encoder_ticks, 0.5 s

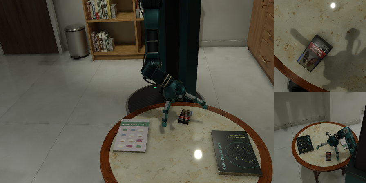R joints -47 19 101 55 -96 121, 273 398 507, -15 26 -95, 53 -79 -30, 148, tips 0 -108 136, 94 54 137, -95 55 137. Torso joints 283. Camera 938 1012 1171, -50 -70 -52, -79 61 -7
1517,2263,3200,2679,959,3426,148,0,-108,136,94,54,137,-95,55,137,283

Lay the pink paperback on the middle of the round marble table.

1606,2386,3027,2624,822,3278,148,0,-108,136,95,55,137,-95,54,137,283
